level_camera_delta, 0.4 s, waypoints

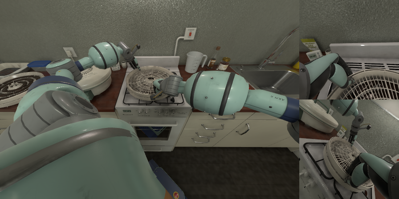R 44 394 425, 3 97 24, -32 -22 92, 4, tips 16 37 124, 21 57 125, 5 56 126, -12 55 121. L -92 393 725, 44 90 4, 37 -14 -92, 3, tips 18 -36 124, 22 -54 126, 5 -53 125, -12 -49 121. Camera 1372, -1 72 70, 100 1 0

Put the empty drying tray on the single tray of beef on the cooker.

R500501500500500500499t500499500i500501500m500501500r500501500 L500503501499500500499t500501500i500499500m500499500r500499500
